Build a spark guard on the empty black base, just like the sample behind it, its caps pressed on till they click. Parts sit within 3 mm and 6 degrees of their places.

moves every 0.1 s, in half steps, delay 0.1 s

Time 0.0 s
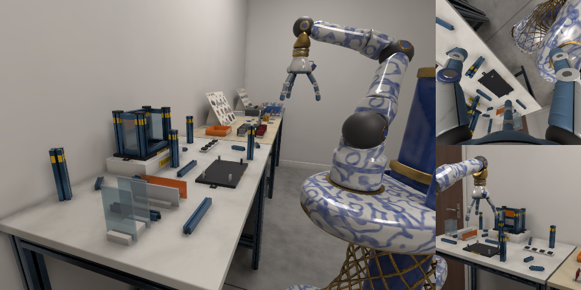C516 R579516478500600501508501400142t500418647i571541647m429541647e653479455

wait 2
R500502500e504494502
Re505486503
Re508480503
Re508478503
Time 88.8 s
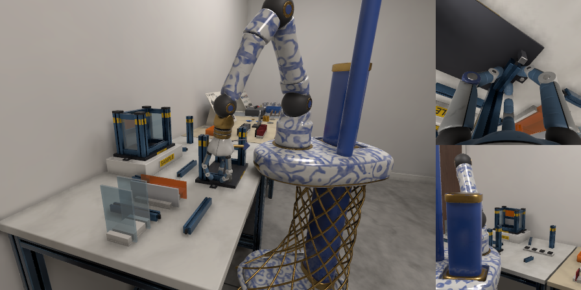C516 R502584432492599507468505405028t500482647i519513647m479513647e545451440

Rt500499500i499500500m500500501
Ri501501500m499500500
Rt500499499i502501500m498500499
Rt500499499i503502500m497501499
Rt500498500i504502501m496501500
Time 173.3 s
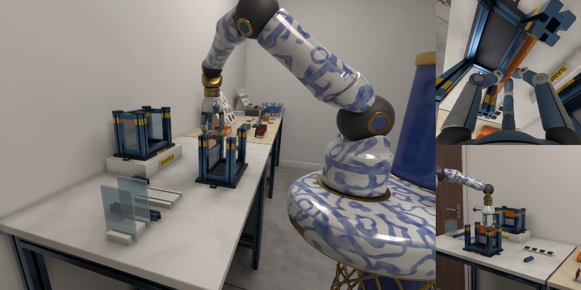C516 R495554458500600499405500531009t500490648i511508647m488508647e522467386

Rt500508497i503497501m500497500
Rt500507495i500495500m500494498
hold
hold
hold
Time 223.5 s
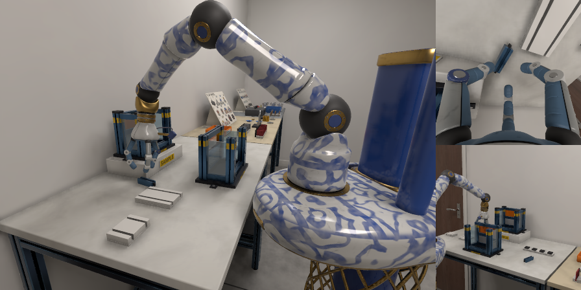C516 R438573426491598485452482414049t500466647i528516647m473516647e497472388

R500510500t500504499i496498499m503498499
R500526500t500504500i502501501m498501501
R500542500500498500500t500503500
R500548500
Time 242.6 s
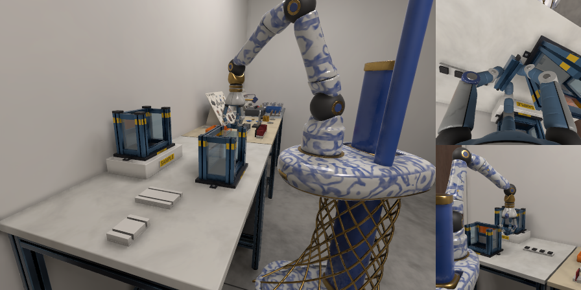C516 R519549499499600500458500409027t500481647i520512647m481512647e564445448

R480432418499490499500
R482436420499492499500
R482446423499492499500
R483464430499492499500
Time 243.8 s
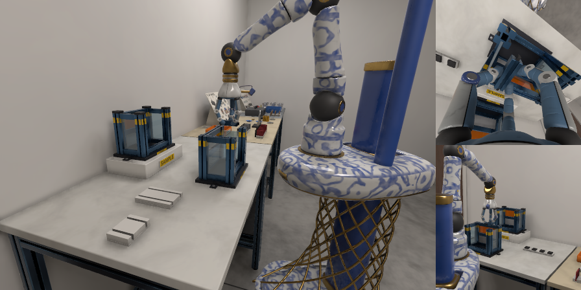C516 R512541468499600499469499405027t500481647i520512647m481512647e581440446

hold
hold
R500500500
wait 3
R505500517501498504500
R511502533504498507500
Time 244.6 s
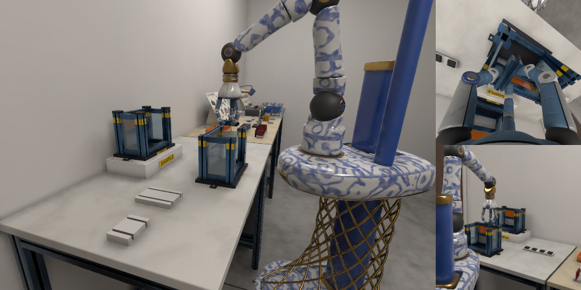C516 R512541468499600500469499405027t500481647i520512647m481512647e581440446

R514502536504500507500
R511502530504500507500
R506504516503500506500
R503504506501500504500
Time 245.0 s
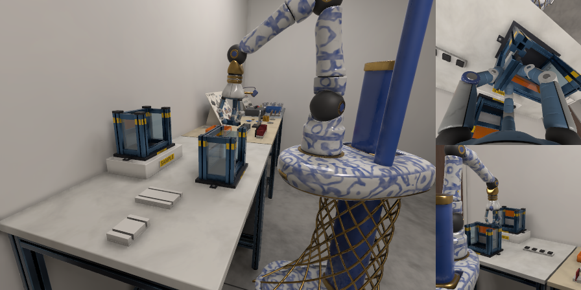C516 R514541475493600502470500405027t500481647i520512647m481512647e585439449

R500506500
R500508500501502501500
R501510499
R504508499500502500500
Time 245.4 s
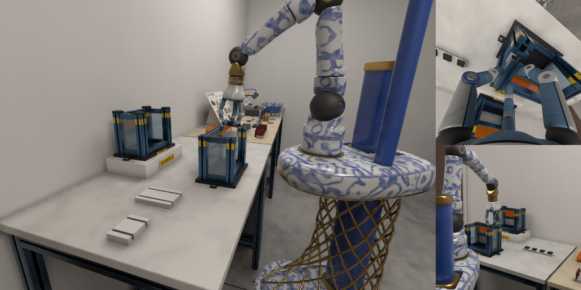C516 R514543475491600503469500405027t500481647i520512647m481512647e586439450

R503506497500502497500
R501506499499502496500
R500504500497500494500
R499504501497496494500e476504479
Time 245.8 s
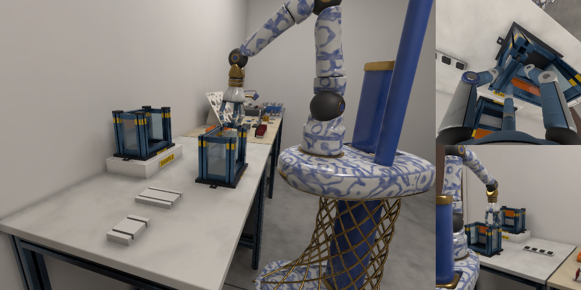C516 R515545475493600502468500405027t500481647i520512647m481512647e584439449

R496504501497496494500
R497504500497498494500
R499504501497500494500
R497504503497502494500
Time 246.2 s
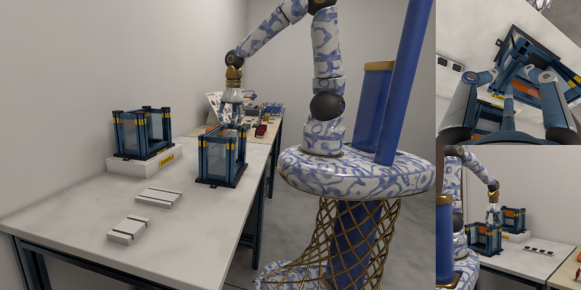C516 R514546475498600500470499405027t500481647i520512647m481512647e579440445

hold
R499500499
hold
hold
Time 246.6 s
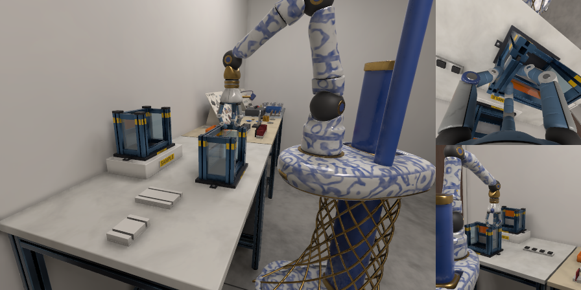C516 R514546475500600499469499405027t500481647i520512647m481512647e576441443

R500506500
R501512501
R501514501501500499500
R500512500
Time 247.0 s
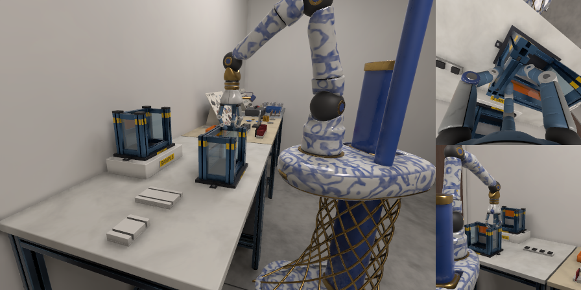C516 R514548475500600499469499405027t500481647i520512647m481512647e575441443

hold
hold
R500502500t500501500i500499500m499499500
Ri500499500m499500500
Rt500499500i501500500
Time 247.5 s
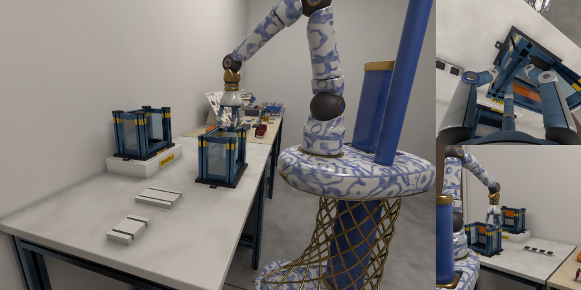C516 R514549475501600500469500405027t500481647i520512647m481512647e573442442

Ri501500500m499500500
Rt500499499i502501500m498500500
Rt500498499i503501500m497501500
Rt500493500i506503500m494503500
Rt500491500i506503500m492504500
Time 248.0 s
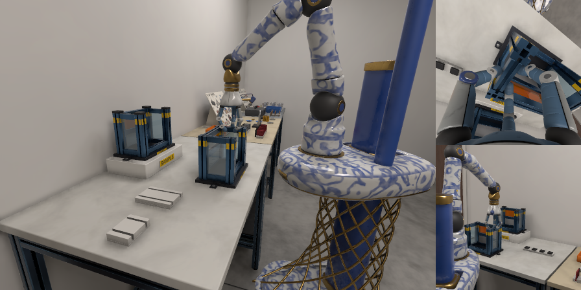C516 R514549475501600500469500405032t500478647i521514647m480513647e573442442

Rt500494500i503501500m491503500
hold
R499500499m494502500
hold
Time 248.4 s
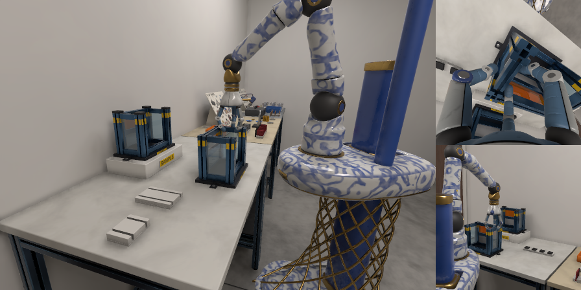C516 R514549475501600500469500405044t500471647i526515647m474516646e574442442

R497498497m495501501
R497486497m495501501
R499474499
R501470501m500500501
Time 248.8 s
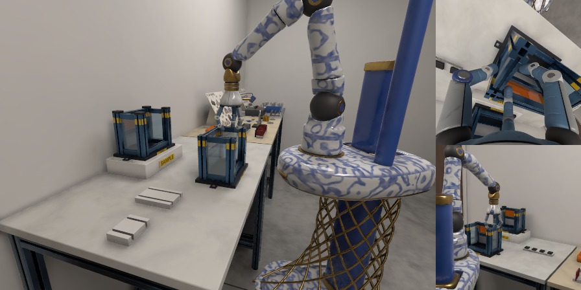C516 R514548474500600500469500405046t500471647i526515647m470517647e575441443

R501474504m503499500
R501484504m505498500
Rm505498500
Rm504498500
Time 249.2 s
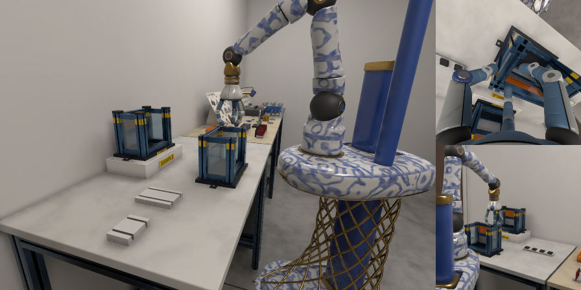C516 R514542475500600500469500405046t500471647i526515647m471516647e578440445

hold
Rm501500500
Rt500493502i506503502m494504502
Rt500480504i521512504m479512504
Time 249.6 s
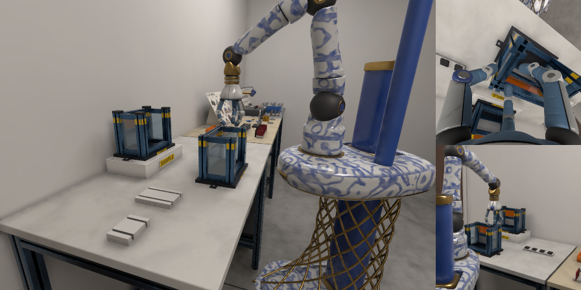C516 R514542475501600500469500405043t500471647i526515647m475515647e578440445

Rt500457502i534519502m466519502
Rt500455498i536521498m462522498
Rt500470496i528516495m472517495
Rt500485496
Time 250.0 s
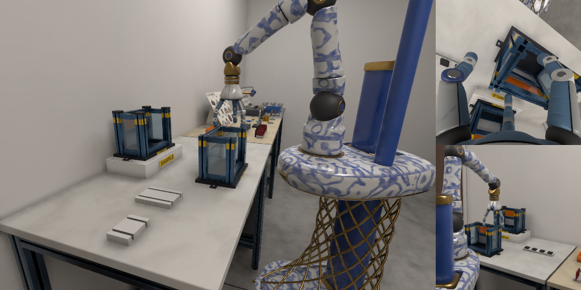C516 R514542475501600500469500405126t500426649i560535650m439535650e578440445

Rt500494498
hold
Rm499500500
Rt500502500i499500500m501499500
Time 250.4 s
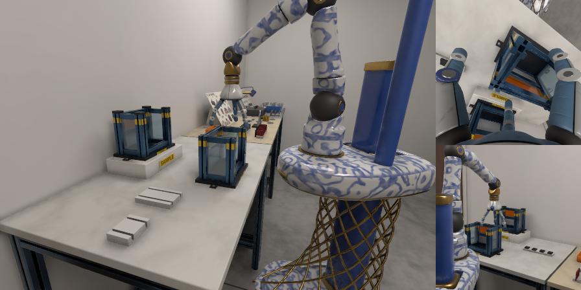C516 R514542475501600500469500405142t500417646i570541646m430541646e578440445

R495502518t500510500i494497500m506496500
R489506545t500513500i490494500m511493500
R483516571t500512500i490494500m510494500
R481526590t500508500i490494500m510494500
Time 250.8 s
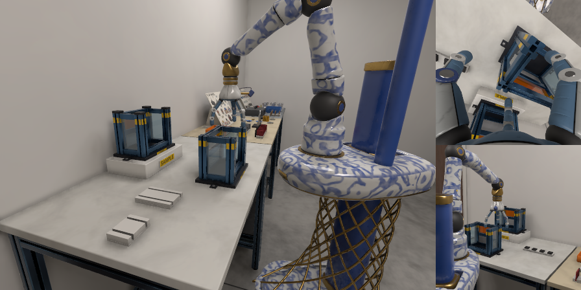C516 R513544482501600499469500405128t500428647i563537647m438536647e574441444

R479532599501500501500t500506500i490494500m510494500e416536514
R479542602t500505500i487490502m510494500e416542527
R477552604t500505500m510494500e424544538
R479546599t500506500i489493501m510494500e435542547
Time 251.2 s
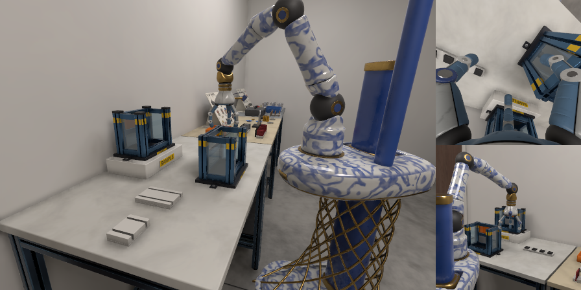C516 R508551503502600498469499405108t500436647i555532646m449529647e555450448

R479540597t500506500i489494500m511494500e443544556
R478540598t500506500i490494500m511494497e448550562
R478542598t500507500i490494499m510494493e454554565
R479542597503498503500t500509500i490494494m510494489e459558569
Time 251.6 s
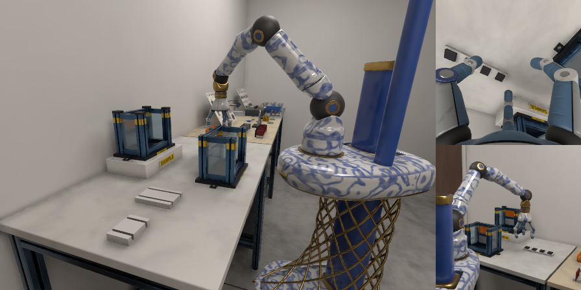C516 R503561525502600499469499405084t500443647i543525647m462522645e541461461

R479540597t500509500i489494491m510494489
R479540597t500509499i489494487m504498494
R479542597t500511493i495497493m504498496
R478542595t500512490i497498494
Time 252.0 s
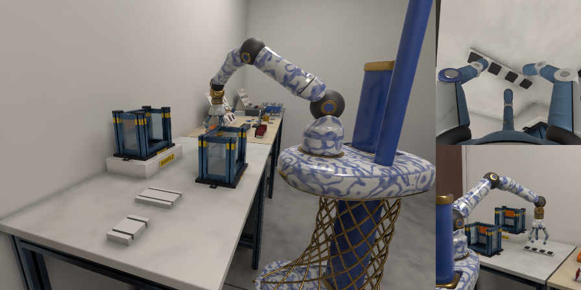C516 R499570546501600499470499405059t500454646i529517636m472516634e534475477

R480534582t500512488i498499498
R485526564t500510494i496498497m503498498
R491516541t500508500i489494495m510494495
Rt500498501i499500500m500500501
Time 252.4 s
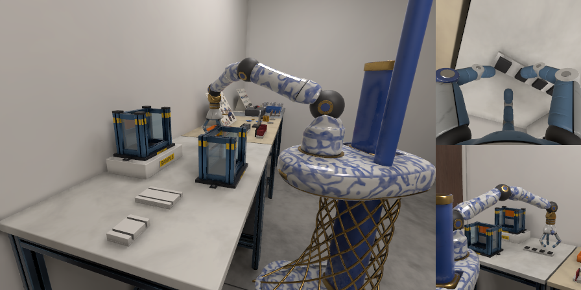C516 R496577562501600499470499405044t500469635i526515632m475515632e533491494

R499500501t500500497m498501501
Rt500499498i500500501m499500501
Rt500502497i502501501m497502501
Rt500501499
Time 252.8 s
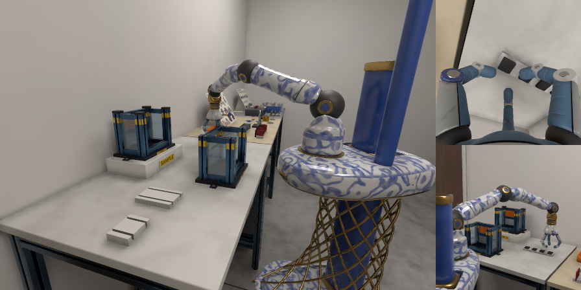C516 R495578563500600500470500405041t500469634i524514632m476513632e533492495

hold
hold
hold
R503524500i501500500e493514498
R504548502
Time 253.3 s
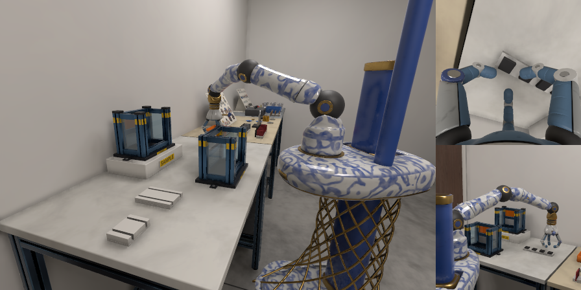C516 R495578563500600500470500405044t500470633i525515632m474515633e533492495

R503550503
R503540500
R501522499
hold
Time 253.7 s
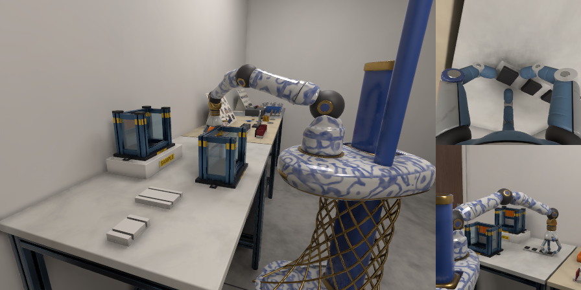C516 R496588563500600500470500405044t500470633i526515632m474515633e532497496

hold
Rt500504500i498499500m502498500
Rt500510500i493496500m507496500
Rt500506500i494497500m506497500
Rt500504498i494497497m506497497
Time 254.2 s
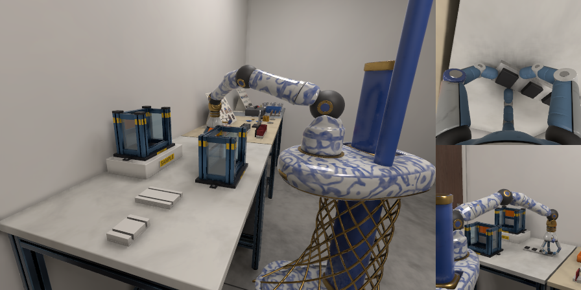C516 R496588563500600500470500405039t500474633i524514632m476514633e532497496

Rt500507494i489494492m511493492
Rt500513491i482490486m518489486
Rt500513492i482490487m518490487
Rt500513493
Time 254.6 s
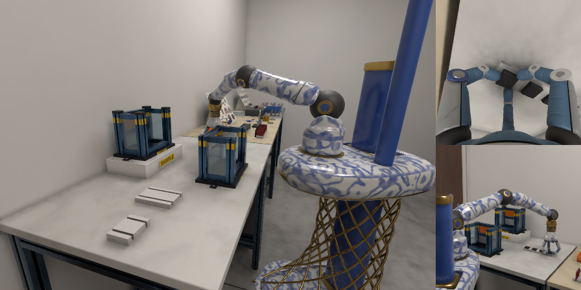C516 R496588563500600500470500405032t500477631i521512631m479512631e532497496

hold
hold
R500492500
R500484500
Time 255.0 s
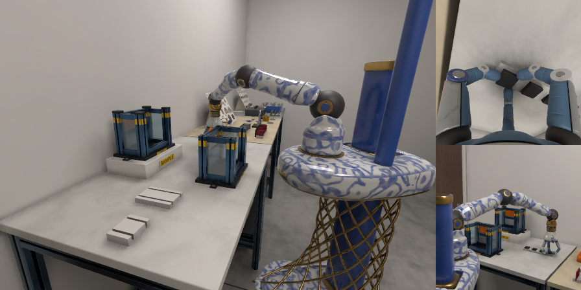C516 R496588563500600500470500405031t500477631i521512631m479512631e532497496

R500478500
R500474500
R499462493
R501452480
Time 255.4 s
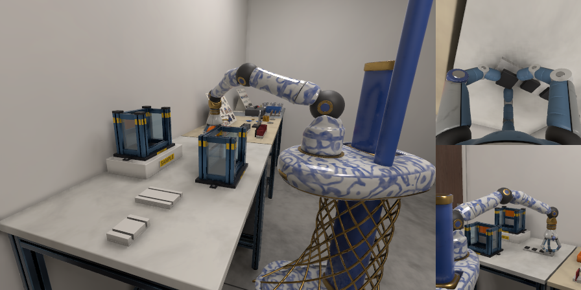C516 R496584563500600500469500405031t500477631i521512631m479512631e532495496

R502448458
R502448434e496436436
R504448418e500432425
R503446411e507432424
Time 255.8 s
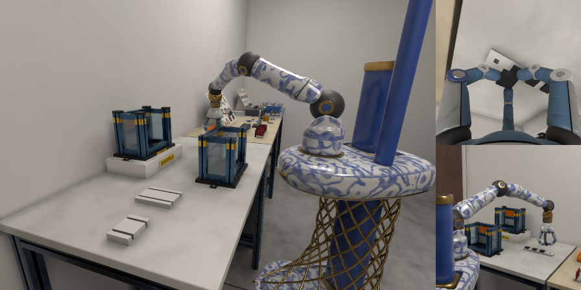C516 R496573555499600500470500405031t500477631i521512631m479512631e532484487

R503446411e515436427
R502448412499500499500e522442429
R503446411e526446431
R503446411e532448434
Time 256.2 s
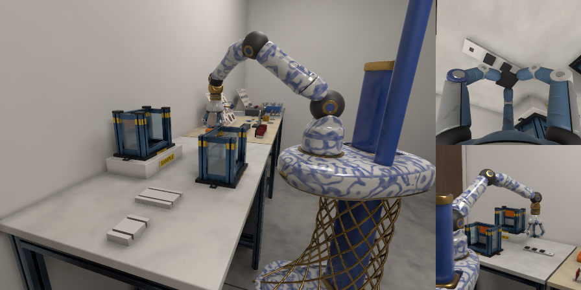C516 R497562535499600501470500405031t500478631i521512631m479512631e536469470

R503448411e537452437
R503448411e541456441
R503446411497500500500e547458444
R505446412
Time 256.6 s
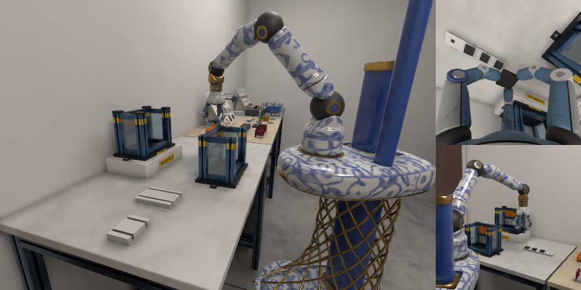C516 R497550516499600501470500405031t500478631i521512631m479512631e544457455

R503448411
R502450412
R502458418
R503474425
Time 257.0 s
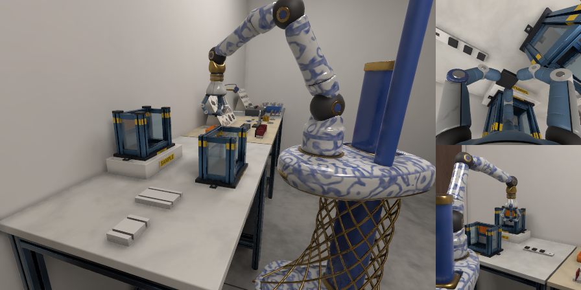C516 R498538496498600500470500405031t500478631i521512631m479512631e557449446

R501502435e524490476
R501528448
R500542467
R501542486
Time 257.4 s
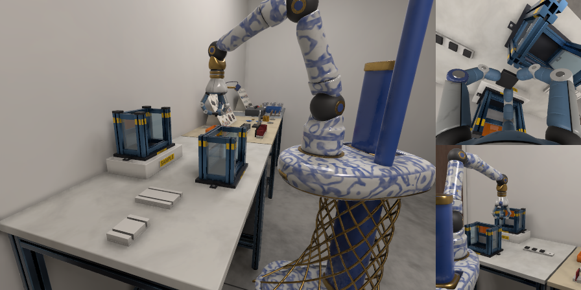C516 R499538482499600500470500405031t500478631i521512631m479512631e563446441

R500526497
hold
Rt500511495m519489487
R500500500
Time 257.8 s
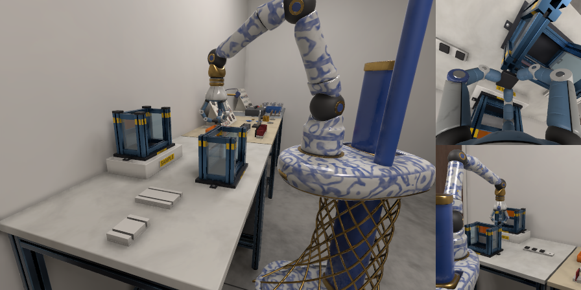C516 R499544480499600500470499405031t500479630i521512631m479512631e561447440

hold
hold
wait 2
R516504497491502505500t500510495i481490486m519489486
R530508495485502508500
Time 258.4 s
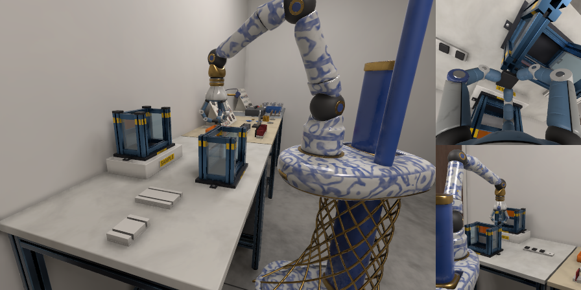C516 R499544480499600500470499405031t500479630i521512631m479512632e561447440

R523506498490502507500
R507506499
R499508499
R497508500
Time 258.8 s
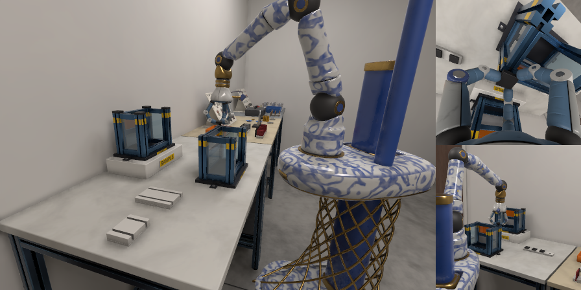C516 R503546479495600492468491406031t500479630i521512631m479512632e565445443

R499506501
R500506500
R503504500500502500500
hold
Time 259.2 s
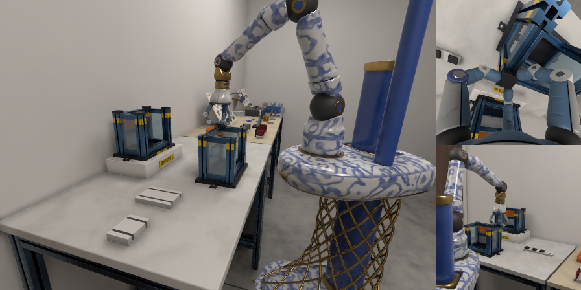C516 R502548479495600492468491406031t500479630i521512631m479512632e564445443

R500500500500502500500
Rt500510496m520490485
hold
hold
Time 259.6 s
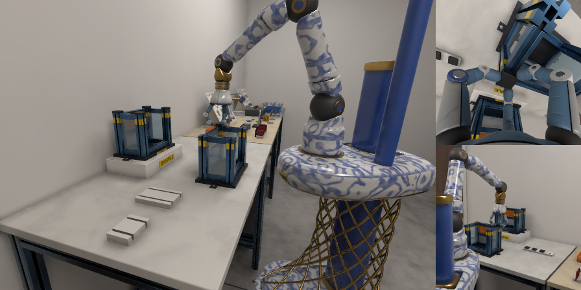C516 R503548479495600492467491406031t500479630i521512631m479512632e564445443

Rt500505498i489494493m511494493
Rt500500499i499500500m500499500
Rt500499500i501500500m499500500
Rt500499500i502501500m498501500
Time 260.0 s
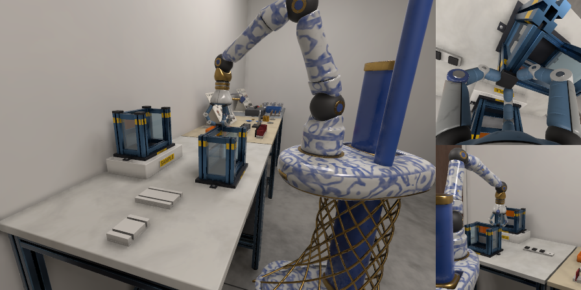C516 R503548479495600493467491406031t500478631i521512632m479512632e564445443

Rt500498500i502501500m498501500
Rt500497500i502502500m498502500
Rt500497500i502502500m498502500
Rt500496500i502501500
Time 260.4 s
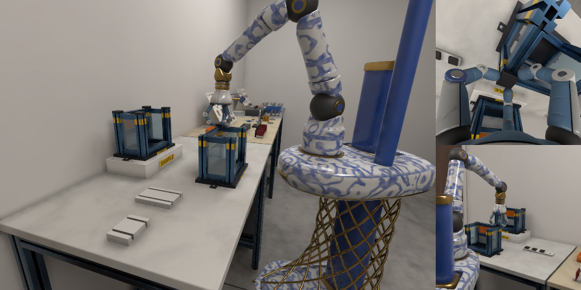C516 R503548479495600493467491406036t500476631i523513632m476513632e564445443

Rt500497501i502501500
Rt500497502i501501501
R500492500i501501501
R500476500m499500501
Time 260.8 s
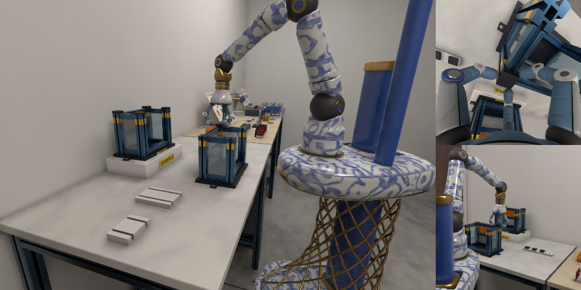C516 R503548479495600493467491406042t500472632i525515632m475515632e564445443

R496474490504500496500t500499500
R490488474513500491500
R486498464513500491500
R489504470e493506474
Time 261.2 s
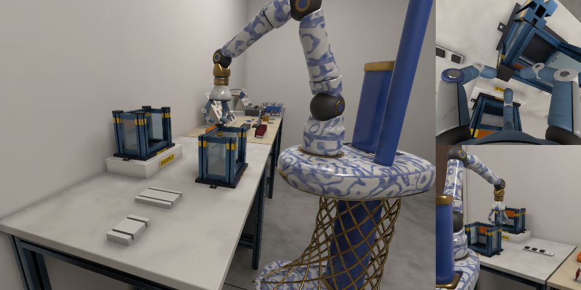C516 R502544477498600497467497406044t500470632i526515633m474515633e565445441

R494508481501500499500
R497512494
R500514500
R501514504
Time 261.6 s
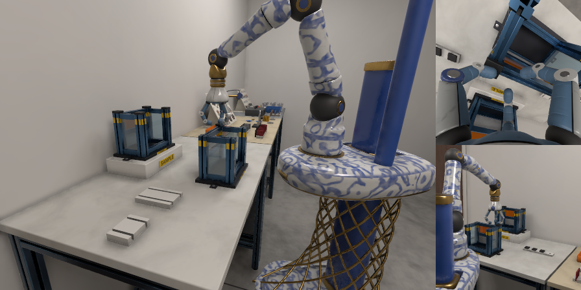C516 R500546472500600500467500406044t500470632i526515633m474515633e564446437

R501514504
R501514501t500498503
hold
Rt500496506
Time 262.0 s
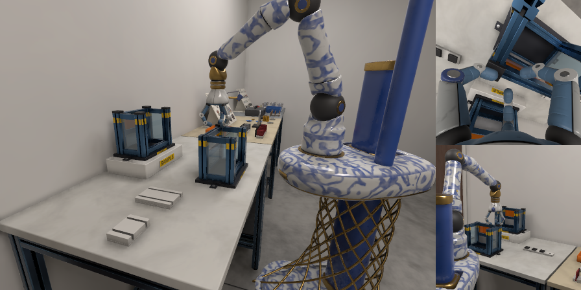C516 R500547473500600501467501406042t500473629i526515633m474515633e563447437

Rt500495507
hold
Rt500494508
R500506497t500493508
R499498496
R499490496t500492507
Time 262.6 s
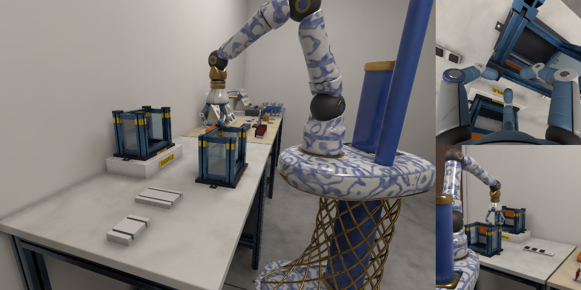C516 R500546473500600501467501406042t500472631i526515633m474515633e563446437

R500484497
R500472503497506500500
R498456510499514501500t500501498
R493454519500530500500t500505496
